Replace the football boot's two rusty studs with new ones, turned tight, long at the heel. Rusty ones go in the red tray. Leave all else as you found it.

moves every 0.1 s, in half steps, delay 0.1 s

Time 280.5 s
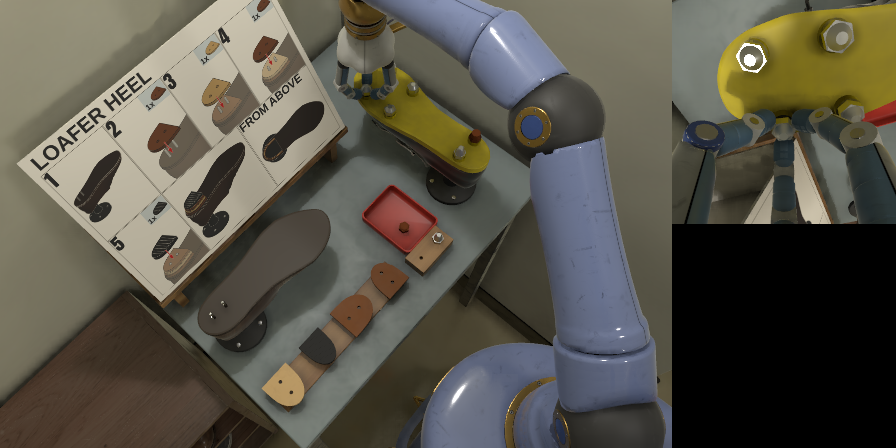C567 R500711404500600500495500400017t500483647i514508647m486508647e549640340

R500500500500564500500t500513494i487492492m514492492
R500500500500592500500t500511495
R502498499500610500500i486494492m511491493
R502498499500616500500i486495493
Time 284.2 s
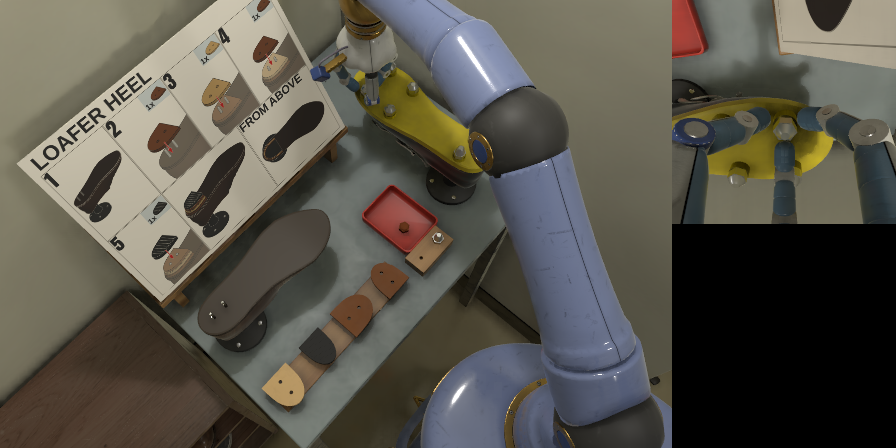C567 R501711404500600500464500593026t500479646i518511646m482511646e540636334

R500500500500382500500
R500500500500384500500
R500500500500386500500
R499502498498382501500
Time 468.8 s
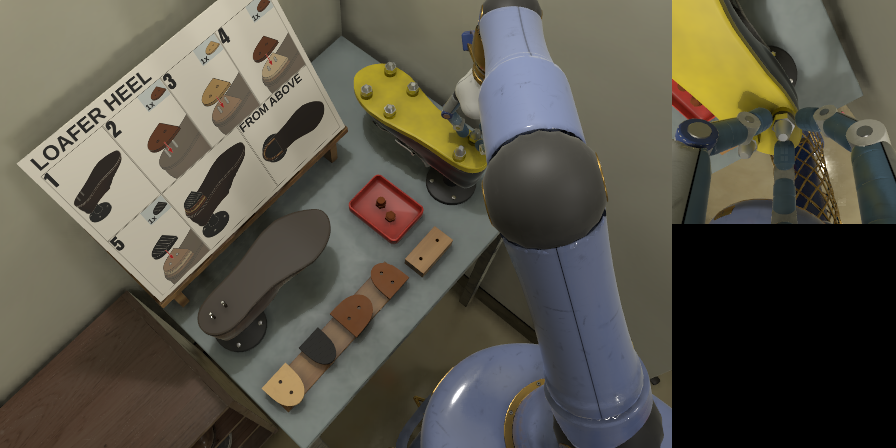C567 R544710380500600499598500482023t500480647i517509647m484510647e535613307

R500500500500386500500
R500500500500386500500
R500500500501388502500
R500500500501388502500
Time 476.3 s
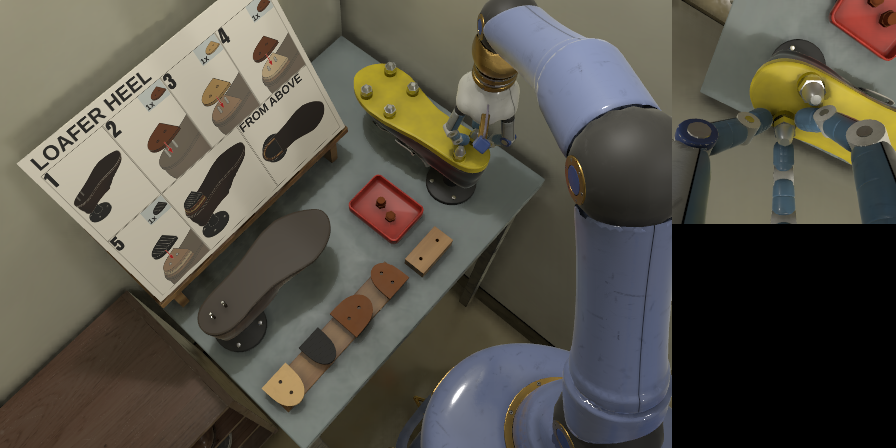C567 R544711381500600500426500567023t500481647i517509646m483509646e552610309

hold
Rt500505500i496498500m504498500
hold
Rt500505500i496498500
Rt500505500i496498500m504498500
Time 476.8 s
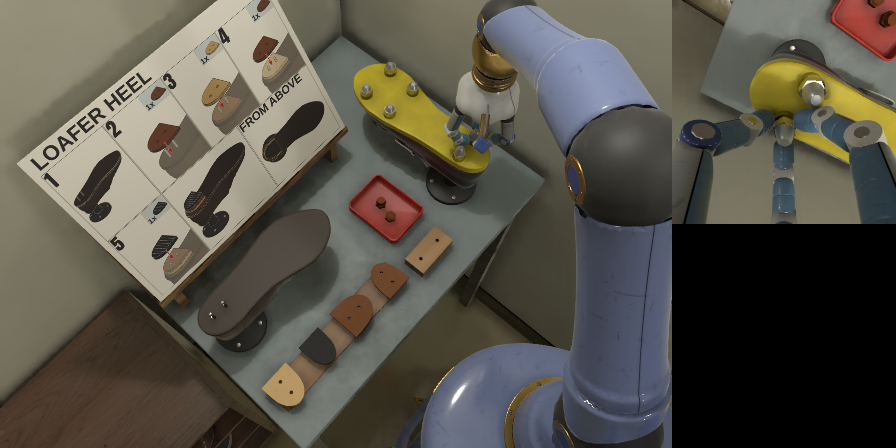C567 R544711381500600500426500567017t500484647i515508647m485508646e552610310

Rt500500499i500500499m504498500
Rt500501499i498499499m501500500
Rt500505498i494496497m504498498
Rt500508497i491495496m507496496
R500500500500520500500m507496496
R500500500500552500500
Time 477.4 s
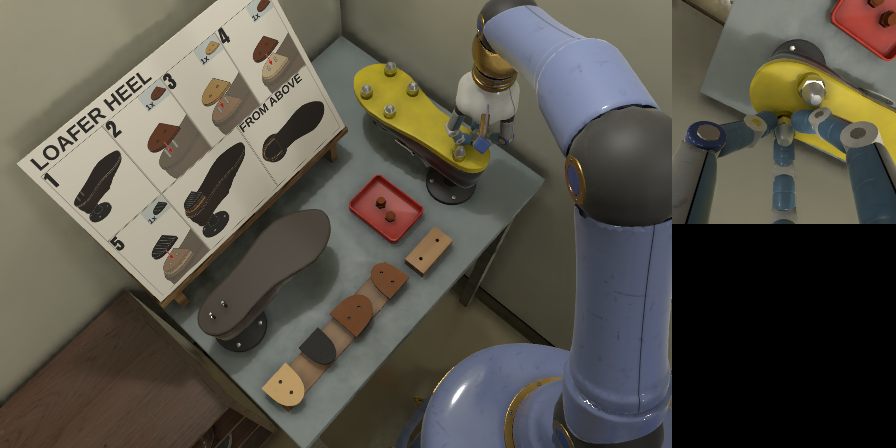C567 R544711381500600500427500568013t500486647i513507647m488507646e552610309

R500500500500582500500
R500500500500604500500i491495496m507495496
R500498500500612500500t500508497i490495495
R500498500500614500500t500509496i488494494m509494495
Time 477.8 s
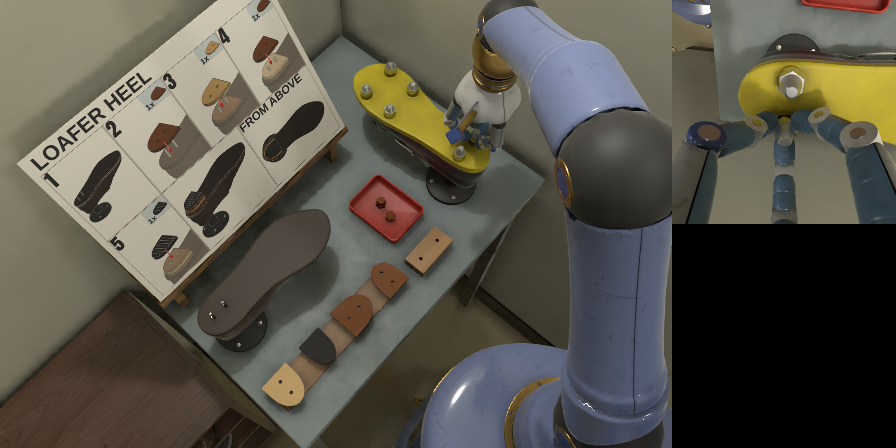C567 R544712380500600500480500598013t500486647i513507647m488507646e548610309

R500500500500616500500
R500500500500616500500e468508498
R500500500499616498500
R500500500499616498500
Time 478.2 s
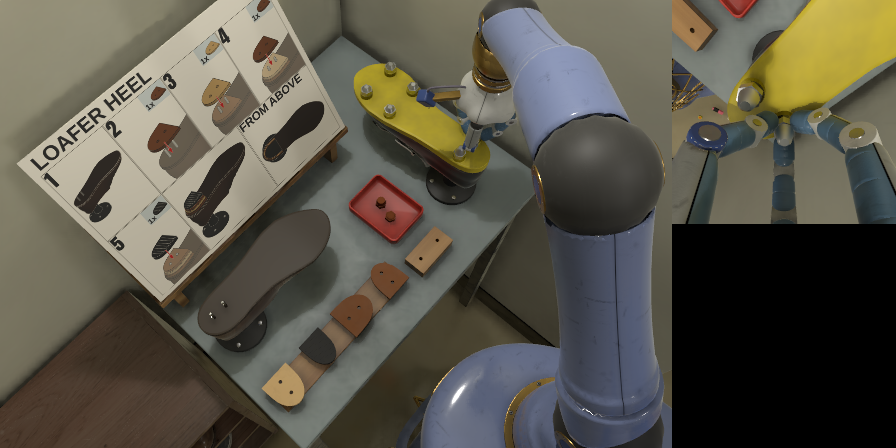C567 R544712380500600500559501581012t500486647i513507646m488507646e542611308

R501500502500616500500
R503498501500616500500
R500498500500616500500
R500500500499614498500
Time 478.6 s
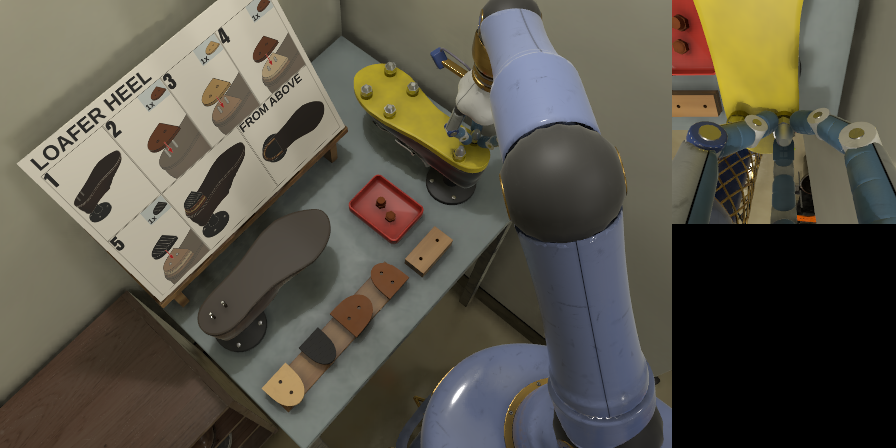C567 R544711380499600499598501520012t500486647i513507646m488507646e538613308

R500498500499610498500
R500498500500598500500
R503498501500570500500
R503498501500536500500
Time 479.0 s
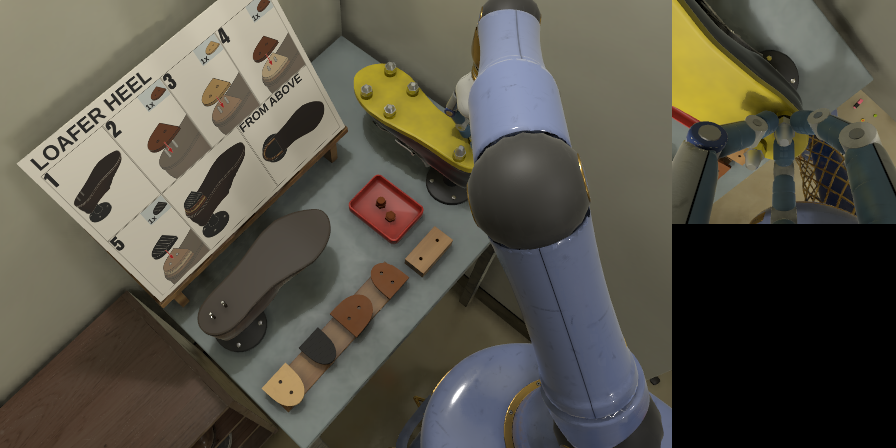C567 R543711380499600499584500445012t500486647i512507646m488507646e532615307

Rt500508496i491495495m508495495
Rt500509496i491494495m510494495
hold
Rt500505498i495497498m505497498
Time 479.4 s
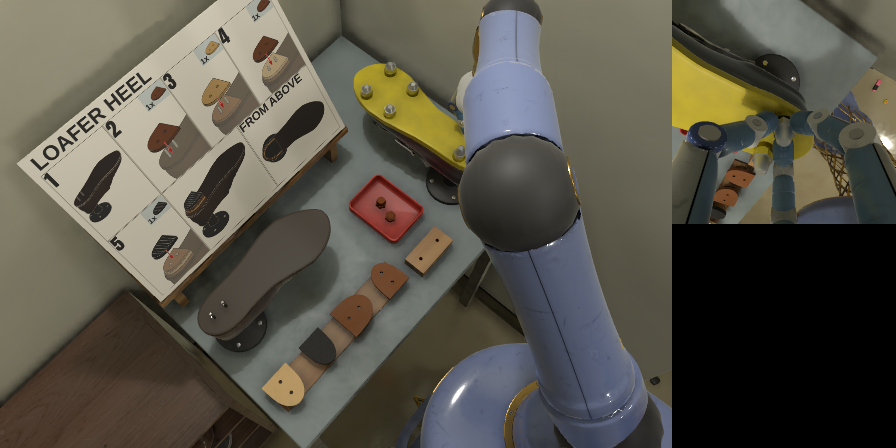C567 R543711380499600500574500432015t500484647i513508647m486507647e531616307

Rt500499500i499500500m501500500
Ri501501500m499501500
Rt500498500i501501500m499501500
R500500500t500498499i502501499m498501499
Rt500498499i503502499m498501499
Rt500497500i503502500m497502500
Rm499501500
R500496500500490500500
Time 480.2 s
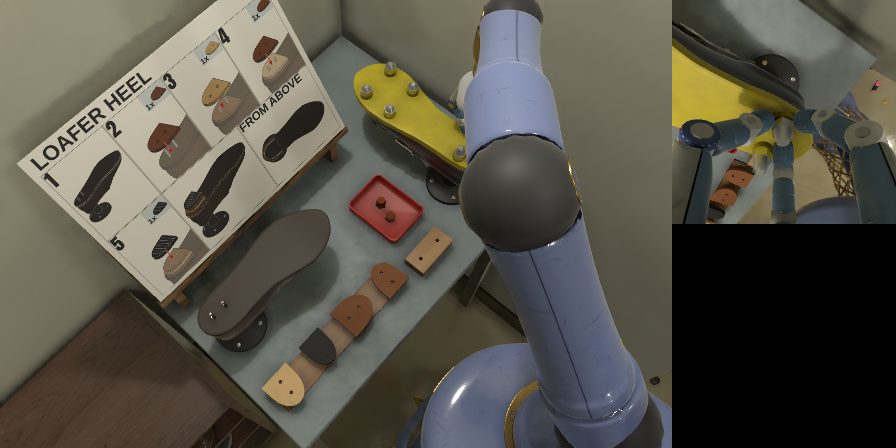C567 R543711380499600500574500433020t500482647i515509646m484509646e531615307

R502488499500474500500
R502488499500448500500m500501500
R500492500500418500500
R498498501500396500500
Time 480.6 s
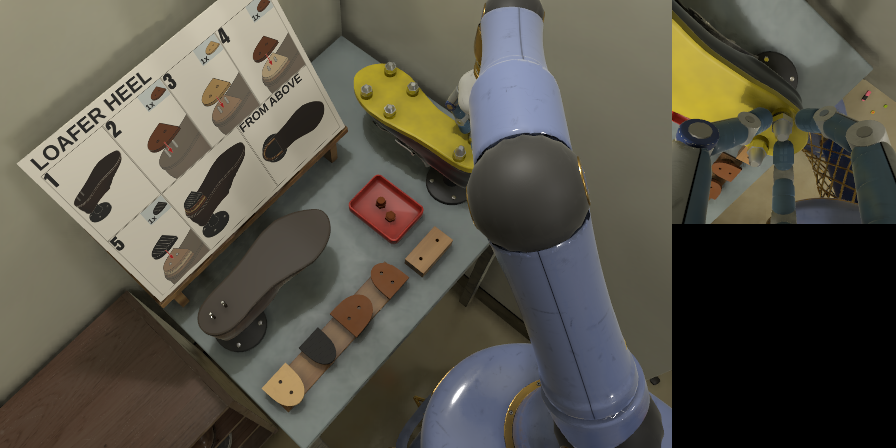C567 R544710380499600499589500454022t500480647i516510646m483509646e534614307

R500500500500388500500
R500500500501386502500
R500498500501386502500
R500498500501388502500
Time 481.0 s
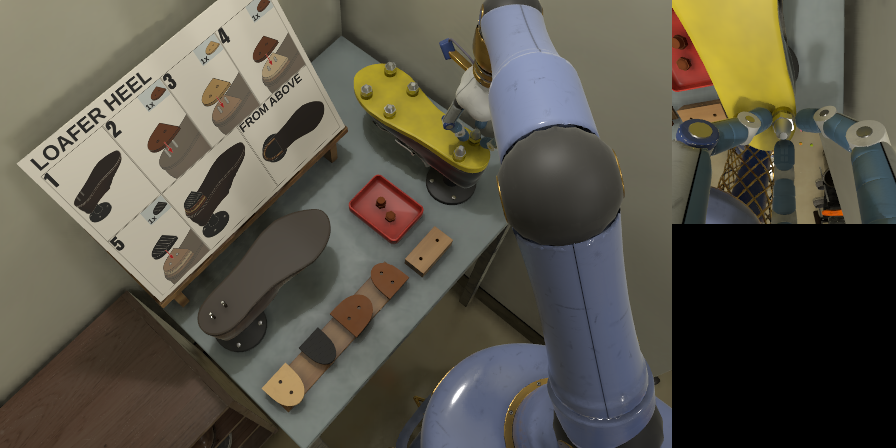C567 R544710380500600499595501532023t500480647i516510646m483510646e540611307

R500498500500388500500
R500500500500388500500
R500500500501386502500
R500500500501388502500
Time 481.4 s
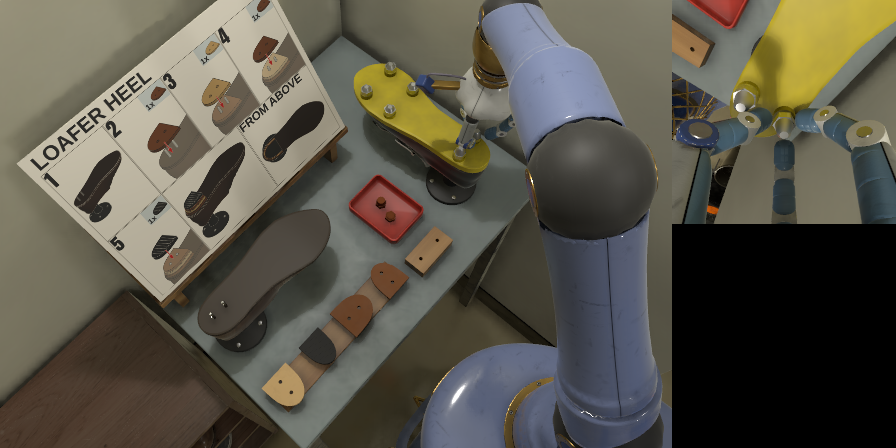C567 R544709380500600499550500586023t500480647i516510646m483510646e544611308

R500498500500388500500
R500498500500388500500
R500498500500388500500
R500504500500404500500
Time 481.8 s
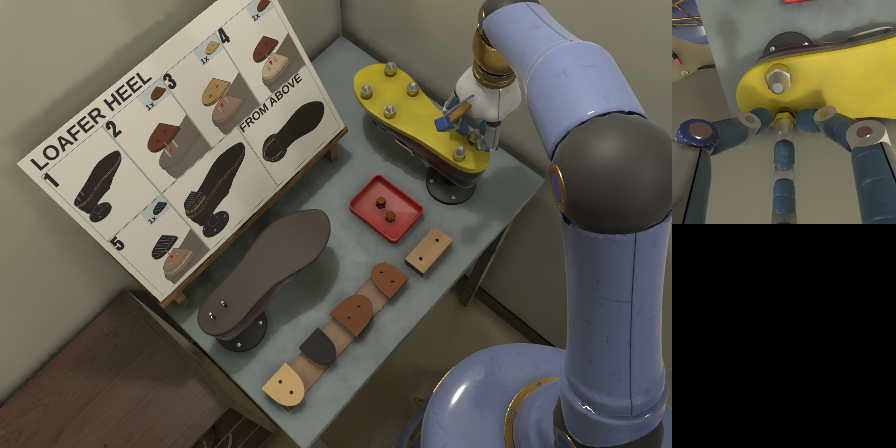C567 R544709380500600500462500592023t500480647i516510646m483510646e550609308

R499512503500432500500
R498514501500460500500
hold
hold
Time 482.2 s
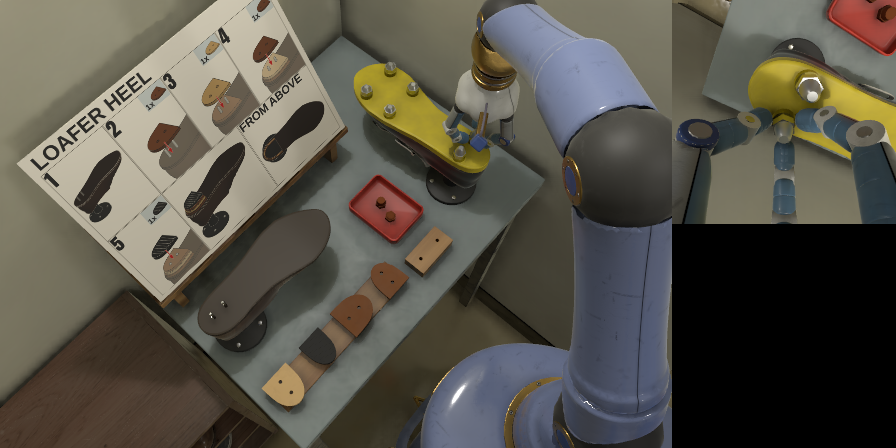C567 R544711381500600500426500567023t500480647i516510646m483510646e551610310

R500500500
hold
Rt500506499i496497500m504497500
hold
Rt500506500i496497500
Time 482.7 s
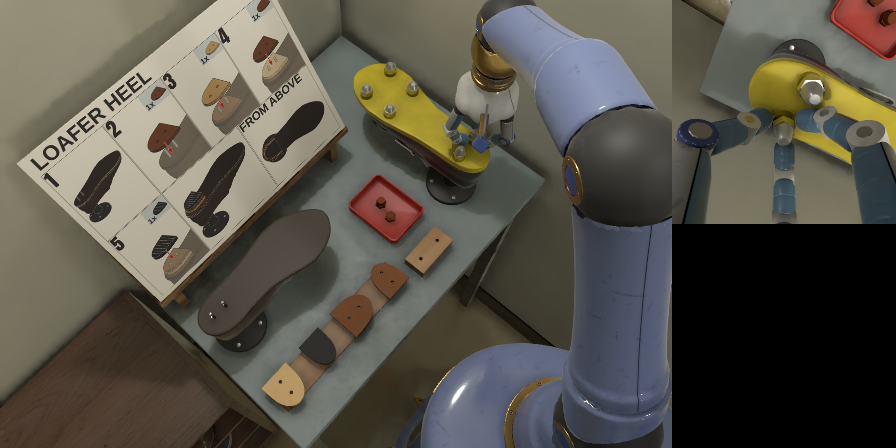C567 R544712381500600500426500567019t500483647i515509647m485509647e551610310

Rt500499500i496497500m504498500
Rt500499500i500500499m504498500
Rt500503499i498499499m501499499
Rt500507498i494497497m505497497
Rt500509496i490495495m508496495
R500500500500518500500t500508497
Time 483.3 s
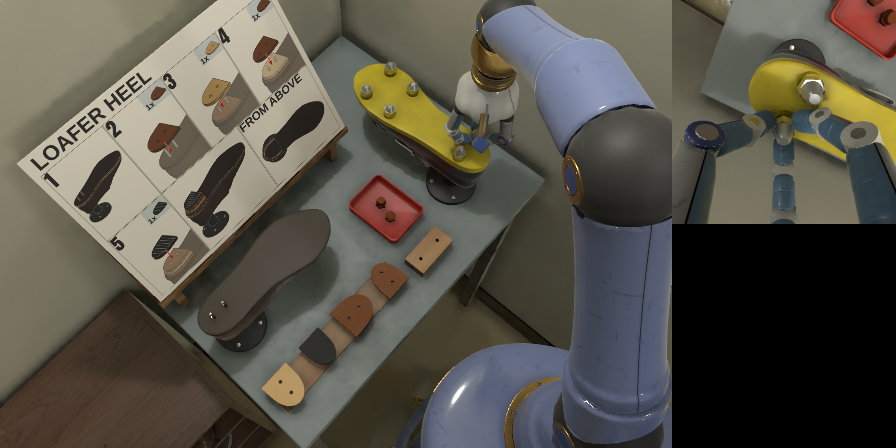C567 R544711381500600500426500567014t500485647i513508647m487507647e551610310

R500500500500550500500t500507497
R500500500500582500500
R500500500500604500500
R500500500500612500500t500508496i490494495m509495495
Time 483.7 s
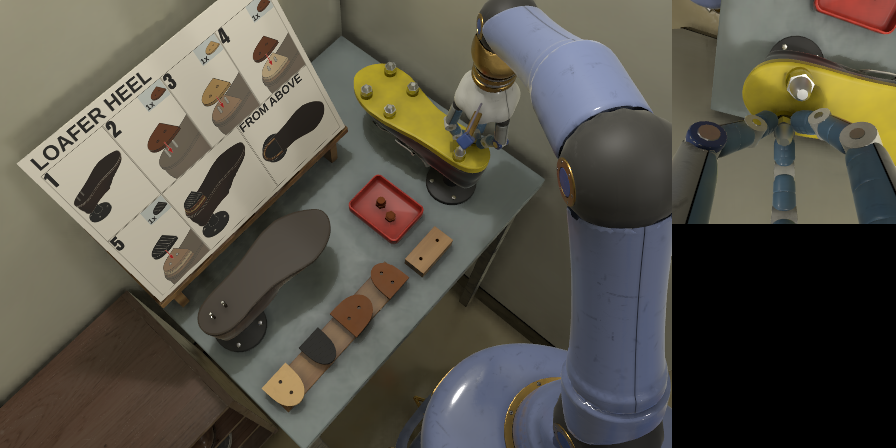C567 R544712380500600500460500592013t500486647i513508646m488507646e549610309

R500500500500616500500t500509496i489494494m510494495
R500500500500616500500i488493494
R500500500500616500500i488494494e469506495
R500500500500616500500
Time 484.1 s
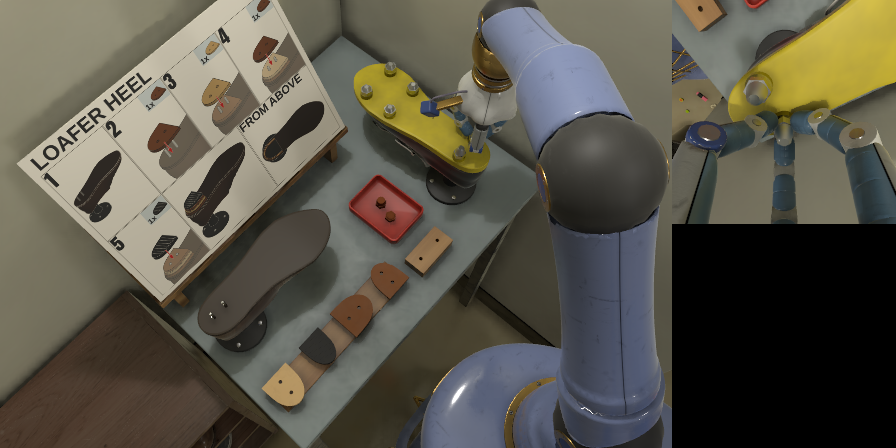C567 R544712380500600500532500595012t500486647i512507646m488507646e545611309

R500500500500616500500
R500500500500614500500
R500500500499616498500
R500500500499616498500
